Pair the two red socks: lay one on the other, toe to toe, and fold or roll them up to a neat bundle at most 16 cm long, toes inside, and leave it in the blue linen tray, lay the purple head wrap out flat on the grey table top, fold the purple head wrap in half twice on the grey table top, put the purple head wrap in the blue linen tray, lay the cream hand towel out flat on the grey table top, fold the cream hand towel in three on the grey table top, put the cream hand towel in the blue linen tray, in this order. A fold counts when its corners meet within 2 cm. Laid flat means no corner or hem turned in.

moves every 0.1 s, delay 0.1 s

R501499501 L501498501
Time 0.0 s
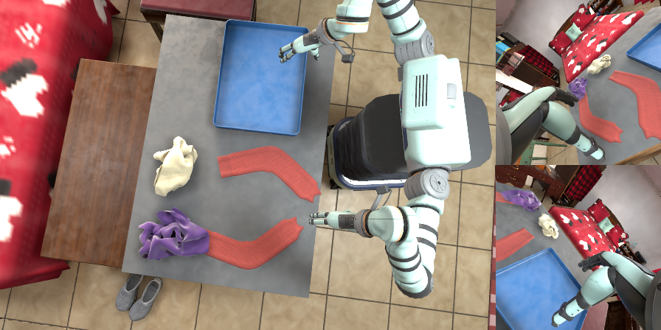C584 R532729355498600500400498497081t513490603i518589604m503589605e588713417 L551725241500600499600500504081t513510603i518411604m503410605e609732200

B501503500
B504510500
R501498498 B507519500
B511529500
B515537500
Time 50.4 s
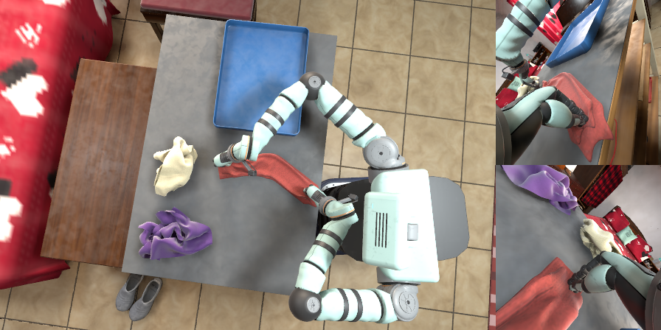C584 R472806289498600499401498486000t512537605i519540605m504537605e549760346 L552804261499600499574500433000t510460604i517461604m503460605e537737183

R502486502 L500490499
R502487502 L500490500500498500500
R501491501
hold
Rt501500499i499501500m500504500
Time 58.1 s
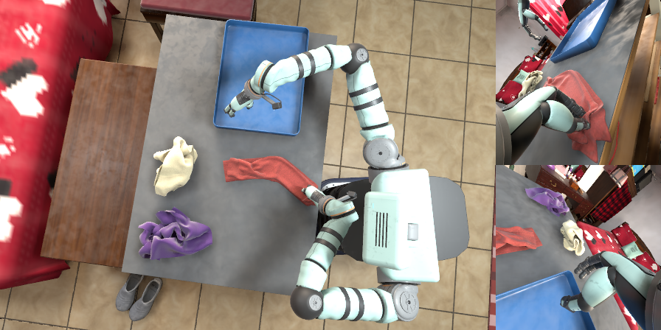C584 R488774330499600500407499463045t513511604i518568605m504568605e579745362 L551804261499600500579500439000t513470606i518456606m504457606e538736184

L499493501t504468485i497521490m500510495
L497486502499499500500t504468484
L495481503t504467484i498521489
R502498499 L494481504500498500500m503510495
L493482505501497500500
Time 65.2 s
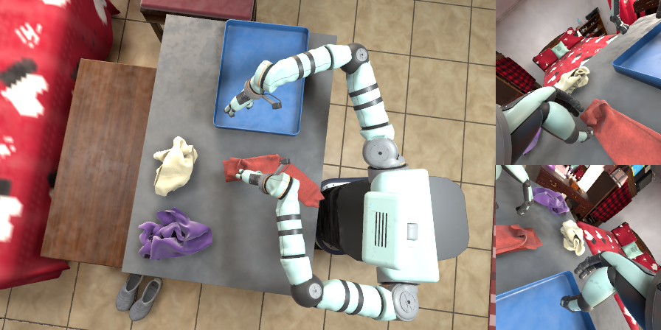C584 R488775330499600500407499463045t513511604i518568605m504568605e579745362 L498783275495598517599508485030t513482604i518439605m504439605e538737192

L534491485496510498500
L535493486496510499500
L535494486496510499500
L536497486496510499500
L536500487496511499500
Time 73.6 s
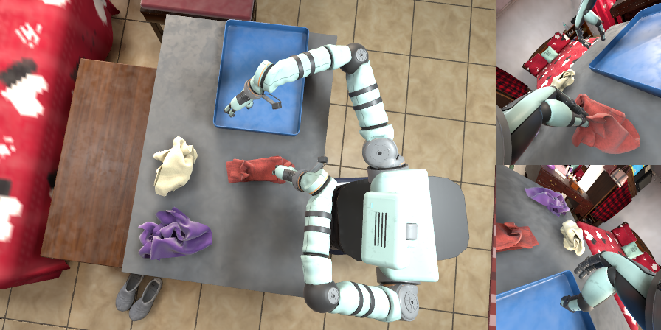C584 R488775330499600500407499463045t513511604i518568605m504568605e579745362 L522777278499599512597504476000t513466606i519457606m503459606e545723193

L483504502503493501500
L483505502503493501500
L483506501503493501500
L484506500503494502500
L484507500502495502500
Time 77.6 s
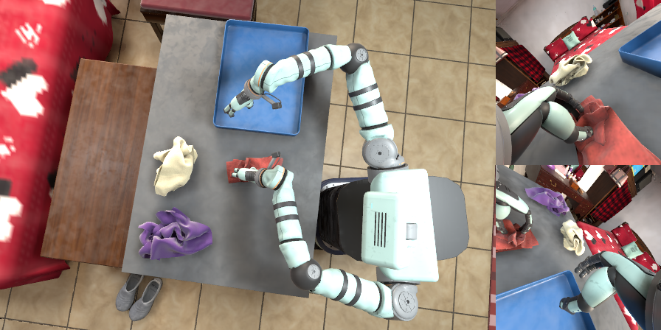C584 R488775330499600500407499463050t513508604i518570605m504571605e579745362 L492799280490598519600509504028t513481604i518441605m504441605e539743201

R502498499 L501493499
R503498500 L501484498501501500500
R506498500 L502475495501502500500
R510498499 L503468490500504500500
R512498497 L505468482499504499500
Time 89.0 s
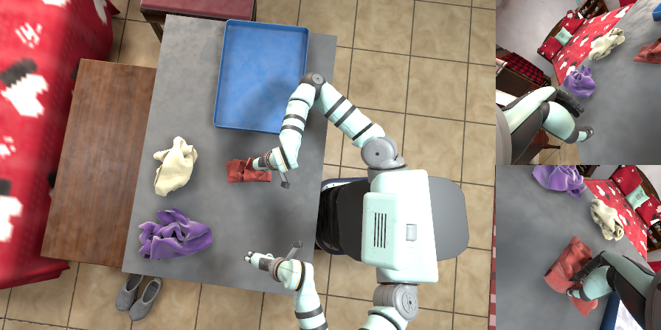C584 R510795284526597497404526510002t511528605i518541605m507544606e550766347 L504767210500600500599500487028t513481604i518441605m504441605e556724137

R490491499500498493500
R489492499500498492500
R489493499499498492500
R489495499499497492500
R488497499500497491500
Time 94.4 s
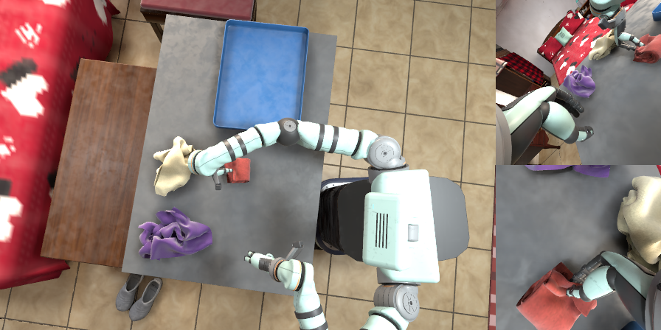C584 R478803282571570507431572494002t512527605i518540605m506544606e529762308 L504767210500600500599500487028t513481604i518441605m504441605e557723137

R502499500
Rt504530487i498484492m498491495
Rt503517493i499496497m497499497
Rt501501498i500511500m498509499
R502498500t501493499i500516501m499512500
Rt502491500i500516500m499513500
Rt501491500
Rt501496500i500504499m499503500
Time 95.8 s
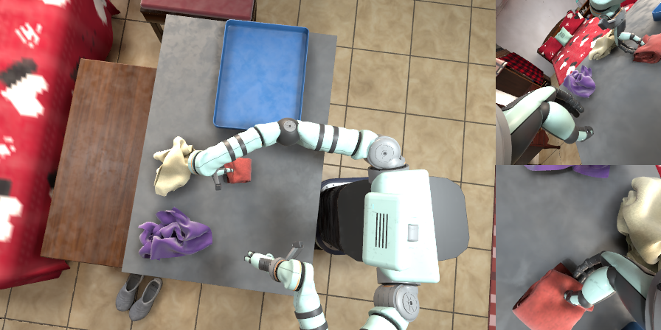C584 R478803282571570507430571494025t513521604i518559605m503558605e529762309 L504767210500600500599500487028t513481604i518441605m504441605e557723137

R493490500499500510500t500506498
R495489500499500512500t500501500i500499500m500499500
R499488500499500512500t499491502i500504501m500502501
R501486500499500512500
R502484501498500512500
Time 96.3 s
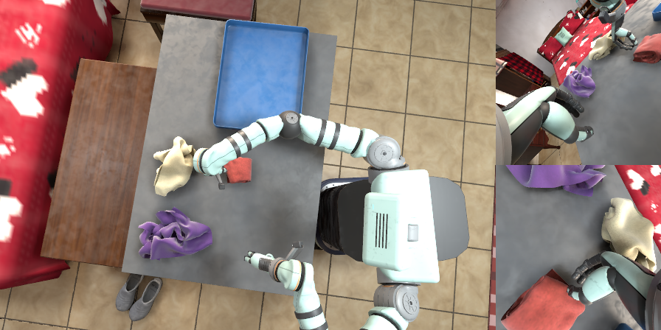C584 R473799281556583506418556493014t513528603i518554605m503556604e531761315 L504767210500600500599500487028t513481604i518441605m504441605e557723137

R503483502498500512500
R503483502499500512500
R504484501499500512500
R507486501499500512500
R510488501499500512500
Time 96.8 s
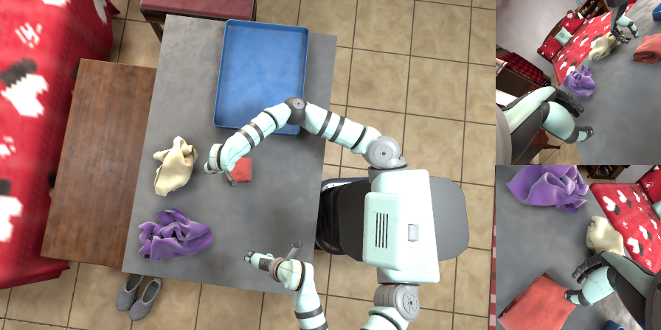C584 R473791282535594504407535492024t513521605i518557605m503558605e535760326 L504767210500600500599500487028t513481604i518441605m504441605e557723137

R514489502499500511500
R518490502498500509500
R519492501499500508500
R519493500499500507500
R518494500499500506500
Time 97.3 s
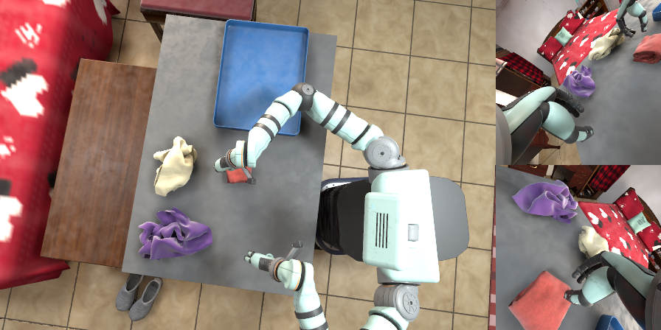C584 R479786283515599502401515492024t512521605i518557605m503558605e542760338 L504767210500600500599500487028t513481604i518441605m504441605e557723137

R516495501499500505500
R512496501500500503500
R507498500500500501500
hold
R501498500
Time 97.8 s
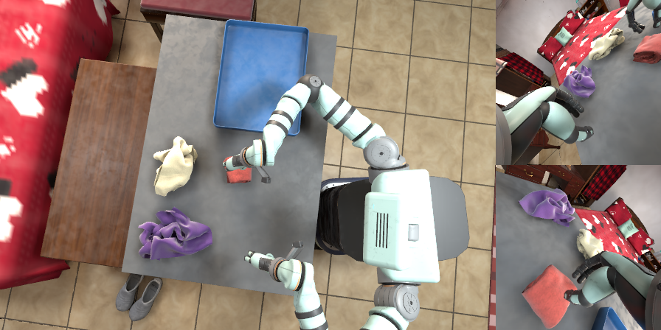C584 R486785283506600501401506491024t513521605i518557605m503558605e547759343 L504767210500600500599500487028t513481604i518441605m504441605e557723137

hold
hold
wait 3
R500498499
hold
hold
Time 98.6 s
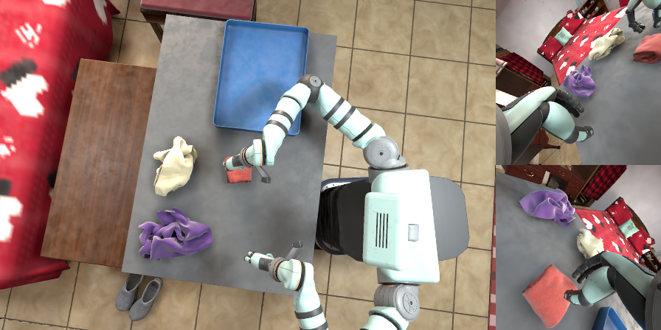C584 R486784283507600500401507491024t512521605i518557605m503558605e547759343 L504767210500600500599500487028t513481604i518441605m504441605e557723137

hold
Rt500499500i500502500
Rt500488501i500515500m500508500
Rt499472499i500531496m500524499
Rt500456490i500544488m500538494
Rt499461486i500539484m500541488
Rt500473486
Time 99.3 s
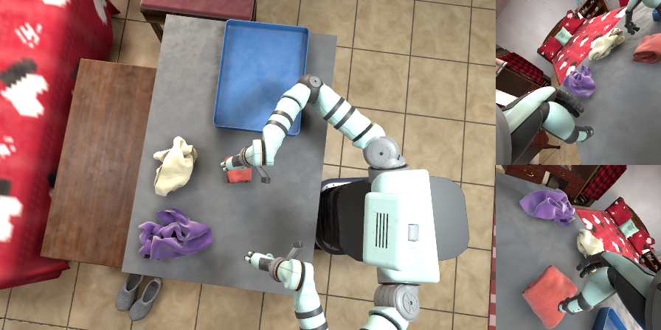C584 R486784283507600500401507491073t512497605i518586602m503579605e547759343 L504767210500600500599500487028t513481604i518441605m504441605e557723137

Rt501487490
Rm500509495
Rt501497497m500505496
R501501500500501501500t500504504i500495504m500497503
R502505500500502503500
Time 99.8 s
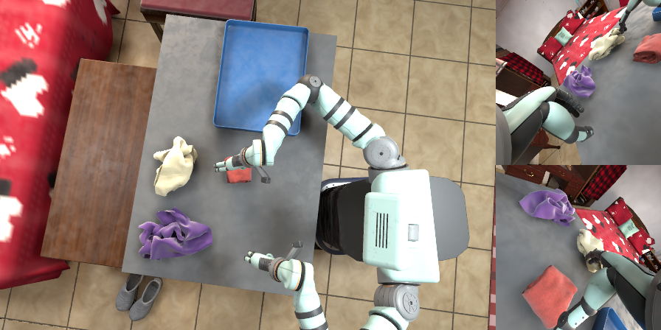C584 R486784283507600500401507491081t513469590i518610589m503609592e547759343 L504767210500600500599500487028t513481604i518441605m504441605e557723137

R502511499500502504500t500504504
R502517499500503504500t500503502i500497503
R502520500500503504500t500500499i500500501m500499500
R502521500499502503500t500498498
R501520500500501502500t500499499i500499501
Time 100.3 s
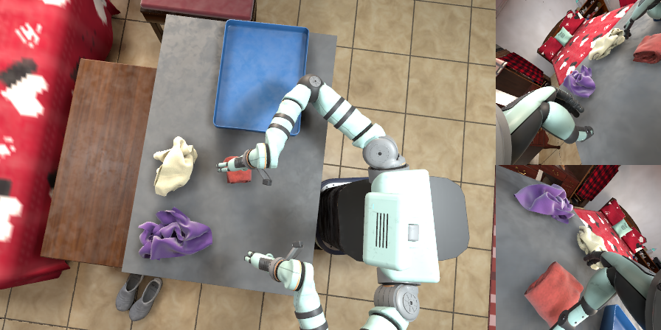C584 R486792283500600500400500496081t513474594i518604594m503604596e549763345 L504767210500600500599500487028t513481604i518441605m504441605e557723137

R500519499t500502502i500496502m500499501
R501515499t500502502i500498501m500501500
R501510499t500502501i500498501m500499500
R501505499i500501499m500501499
R501502500
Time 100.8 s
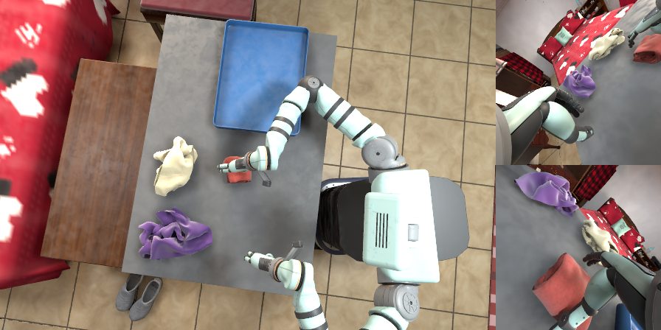C584 R486802283498600500400498497081t513475595i518602596m503604596e549769346 L504767210500600500599500487028t513481604i518441605m504441605e557723137

Rm500501500
Rt500499500
hold
R501499499
R502501499
R502503499
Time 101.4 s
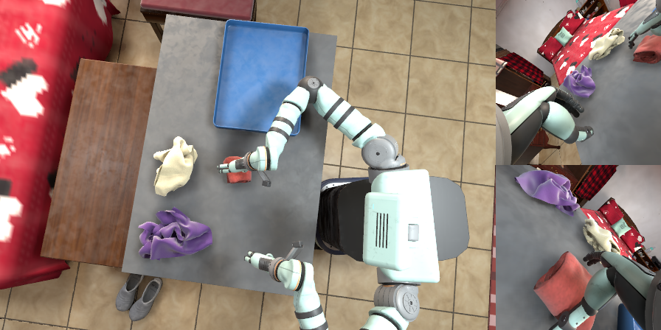C584 R486803283498600500400498497081t513475595i518603595m503604596e550769346 L504767210500600500599500487028t513481604i518441605m504441605e557723137

R501503500
R501503500
R502503499
R502504499
R501504500
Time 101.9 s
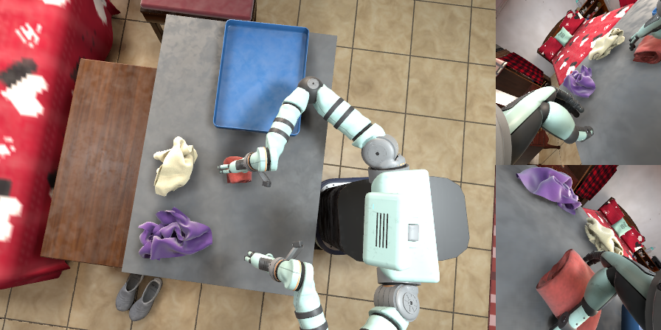C584 R486806283498600500400498497081t513474594i518603595m503604596e550771346 L504767210500600500599500487028t513481604i518441605m504441605e557723137

R501503500t500501500
R502503499
R502504499
R501504500
R501503500
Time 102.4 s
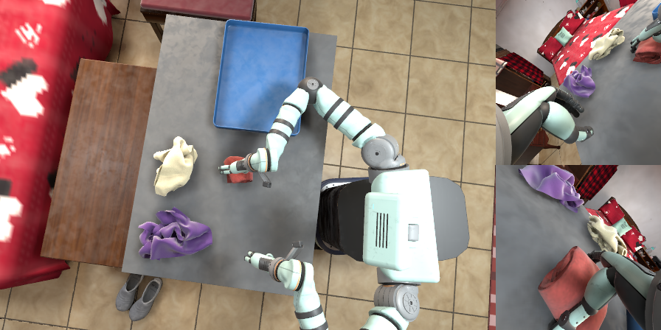C584 R486809283498600500400498497081t513475594i518603595m503604596e550772346 L504767210500600500599500487028t513481604i518441605m504441605e557723137

R501498500
hold
Rt499500500
hold
hold
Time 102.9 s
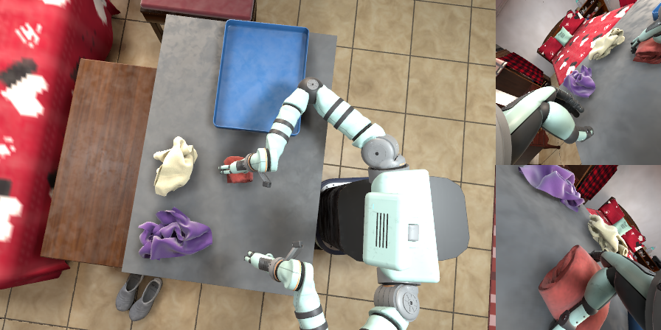C584 R486810283498600500400498497081t512475594i518603595m503604596e550773346 L504767210500600500599500487028t513481604i518441605m504441605e557723137

hold
Rt500499500i500501500
Rt500504503i500496504m500494505
Rt500510506i500490507m500488507
R501498499t500511507i500487509m500487508
R501498499t501509505i500486507m500485507
Ri500486505m500484505
R502500500t500504502i500487503m501484504
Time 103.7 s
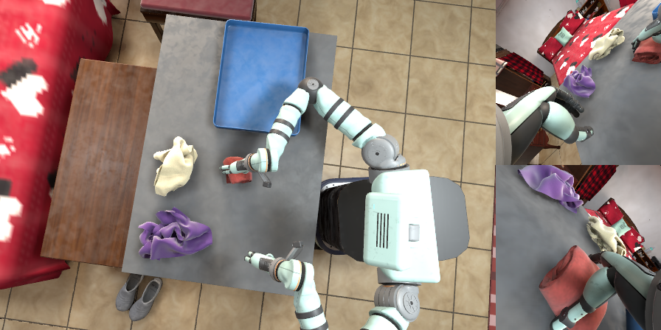C584 R486808283497600500400497497081t512484601i518592603m503599602e550772346 L504767210500600500599500487028t513481604i518441605m504441605e557723137

Rt500505502m501484502
R502501500t500506503i500490501
R502500500t500510502i500487500
Rt500511501i500487500m500489501
R501500500500500499500t500512501i500488500m500486501
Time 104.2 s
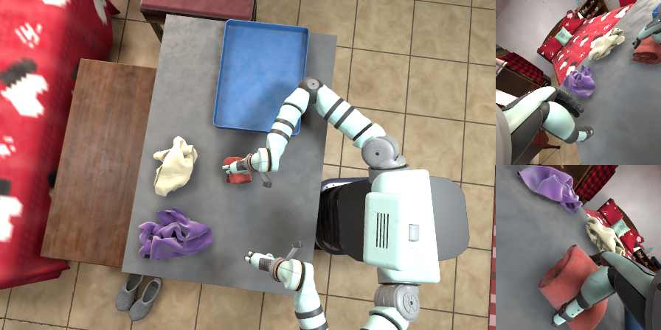C584 R486807283497600500400497497079t512491604i518579605m504584604e550772346 L504767210500600500599500487028t513481604i518441605m504441605e557724137

R501499500t500510500i500489500m500487501
Rt500509499i500494500m500488500
Rt500511500i500496500m500493500
R502500500t500511500
Rt500505500m500495500
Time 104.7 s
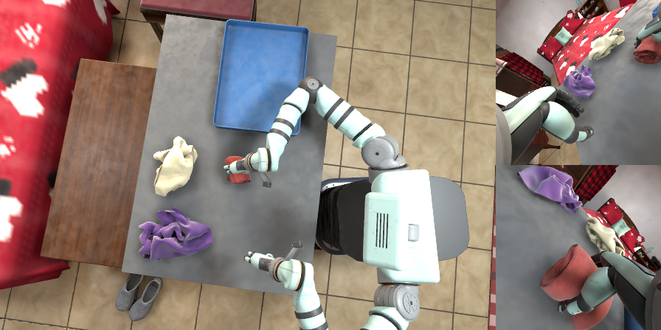C584 R486807283497600500400497497051t513505604i518567605m504570605e550772346 L504767210500600500599500487028t513481604i518441605m504441605e557724137

Rt500504500
Rt500504500
Rt500505500
hold
Rt500501500
Rt501506500i500496500m500498500
Rt501510499i500493499m500497499
Rt501511499i500493499m500497499
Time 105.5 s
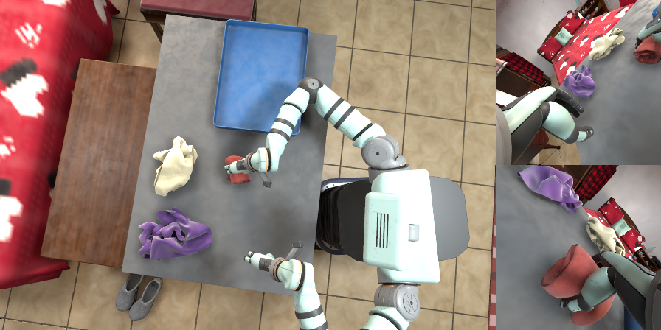C584 R486807283498600500400498497043t512510605i518565605m504565605e550771346 L504767210500600500599500487028t513481604i518441605m504441605e557723137

Rt501511498i500493499m500496499
Rt500508499
Rt500504500i500497500m500497500
Rt500500501i500499501m500498501
hold
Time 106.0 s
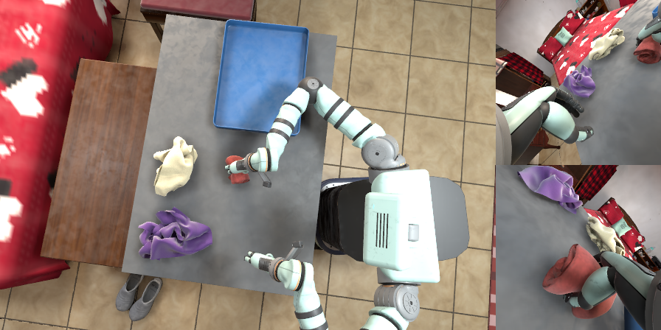C584 R486807283498600500400498497028t513519604i518558605m504561604e550771346 L504767210500600500599500487028t513481604i518441605m504441605e557723137

Rm500498500
R501500500i500499500
R501496501
R501489501m500498500
R501479504
R501473508
R503471512
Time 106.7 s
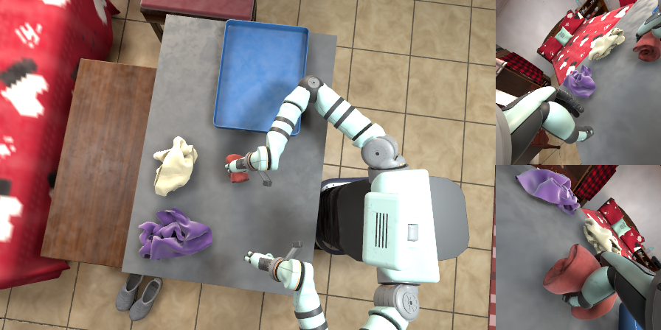C584 R486803284498600500400498497028t513518605i518558605m504558605e550769347 L504767210500600500599500487028t513481604i518441605m504441605e557723137

R505473516
R507476520500501499500
R508479522500502499500
R509483524500502500500
R510487525
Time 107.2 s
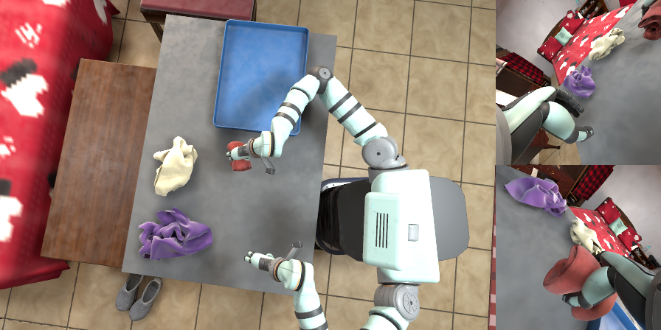C584 R488790294498600500400498498028t513518605i518558605m504558605e556760352 L504767210500600500599500487028t513481604i518441605m504441605e557723137

R510491526500502500500
R510494528
R511496528
R511497528500501500500
R511497528501502500500
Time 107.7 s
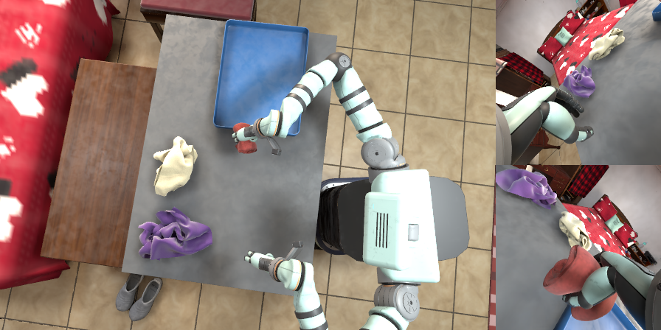C584 R494786309498600500400498501028t513518605i518558605m504558605e570754360 L504767210500600500599500487028t513481604i518441605m504441605e557723137

R512497528
R512498528500502500500
R512498528
R513497528500501499500
R513497528
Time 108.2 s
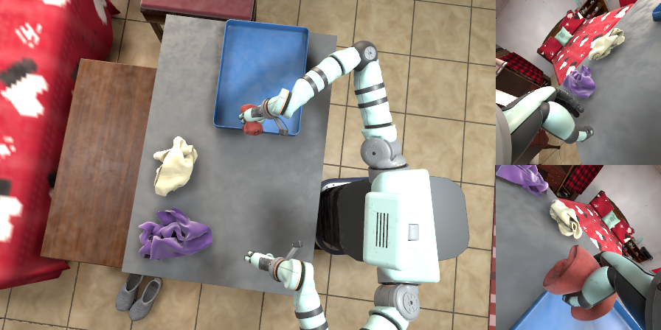C584 R499785325498600500400498504028t513518605i518558605m504558605e587743364 L504767210500600500599500487028t513481604i518441605m504441605e557724137

R512498528500501500500
R512498528500502500500
R512497528
R513498527501501500500
R513498527501501500500
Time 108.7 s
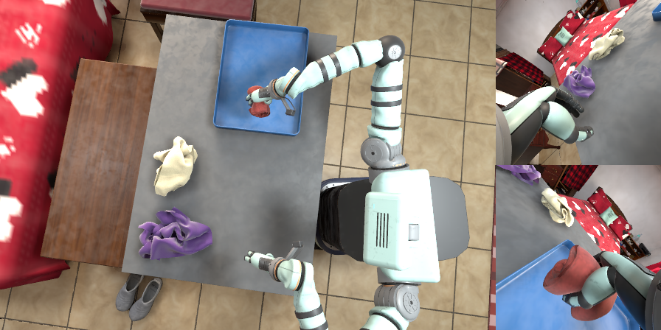C584 R505785341498600499400498506028t513518605i518558605m504558605e601731361 L504767210500600500599500487028t513481604i518441605m504441605e557724137

R513498528
R514498528500501500500
R514498527500502500500
R513498526
R513498527
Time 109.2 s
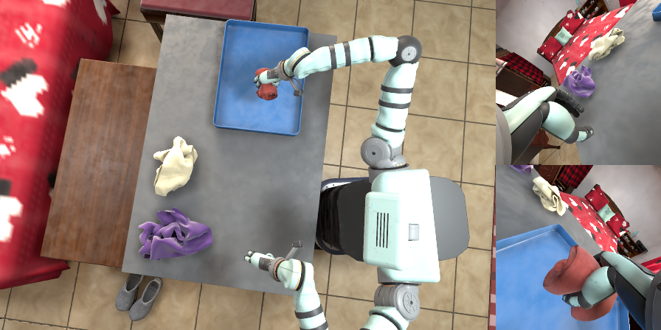C584 R512785357498600500400498508028t513518605i518558605m504558605e610726358 L504767210500600500599500487028t513481604i518441605m504441605e557724137

R514497527
R514498527501501499500
R513499527
R513499527500501500500
R513500527
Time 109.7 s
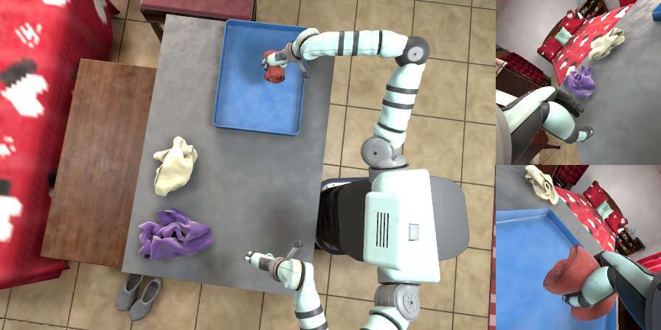C584 R519785372499600500400499509028t513518605i518558605m504558605e615727358 L504767210500600500599500487028t513481604i518441605m504441605e557724137

R514502526
R514503526501501500500
R513503526
R513504525
R513506525
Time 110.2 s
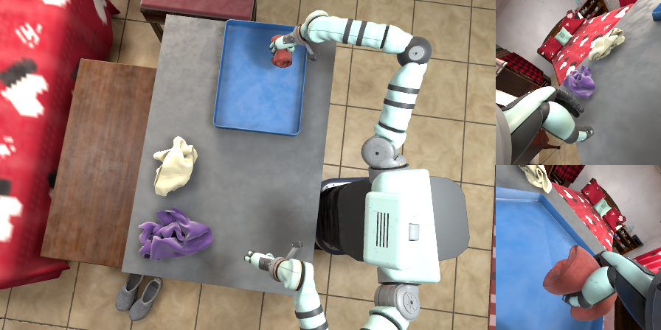C584 R526787388498600500401498510028t513518605i518558605m504558605e618729359 L504767210500600500599500487028t513481604i518441605m504441605e557724137

R512510523
R511515520
R509520515
R506522509
R504518504
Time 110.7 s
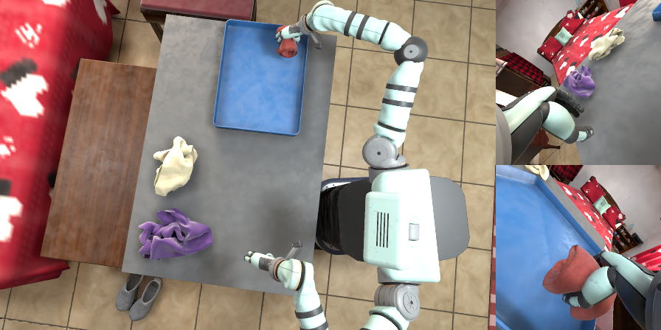C584 R531795400498600500401498510028t513518605i518558605m504558605e617734361 L504767210500600500599500487028t513481604i518441605m504441605e557724137

R503512502e497508504
R502507500
hold
hold
hold
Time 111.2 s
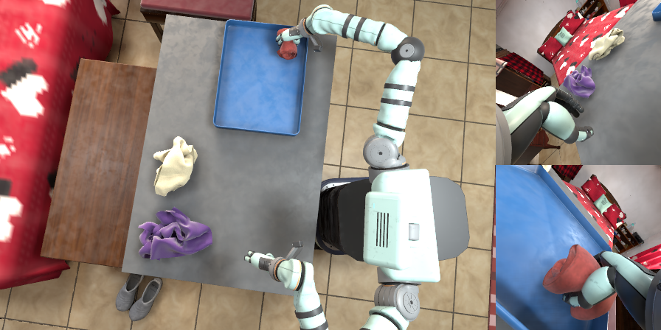C584 R532803402498600500401498510028t513518605i518558605m504558605e616737363 L504767210500600500599500487028t513481604i518441605m504441605e557724137

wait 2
R500499500
R499500501
R499501502
R499502502
R499502502
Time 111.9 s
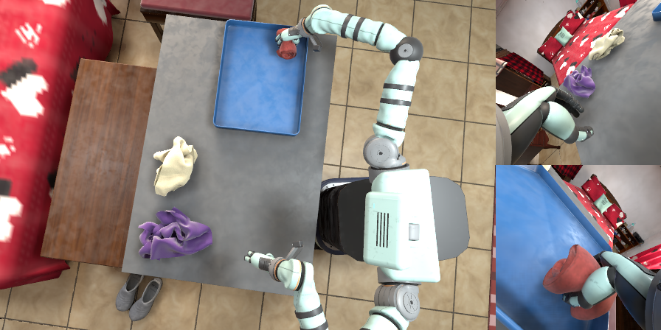C584 R532803402498600500401498510028t513518605i518558605m504558605e615737363 L504767210500600500599500487028t513481604i518441605m504441605e557724137

R499502502
R499502502
R499501501
R499501501
hold
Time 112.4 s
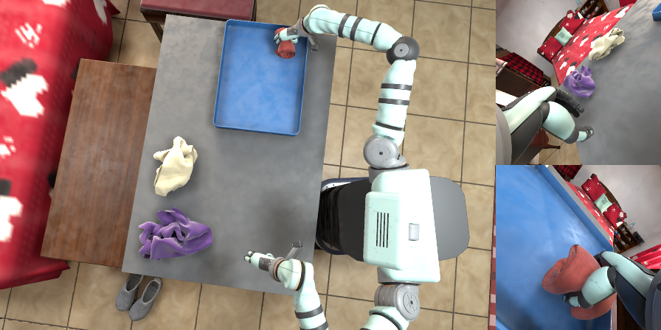C584 R531806404498600500401498510028t513518605i518558605m504558605e613738364 L504767210500600500599500487028t513481604i518441605m504441605e557724137

hold
hold
Rt499496501i500504501m499504501
Rt499482500i500519500m499519501
Rt500472497i500530498m500530499
Rt501472495i500531495m500531496
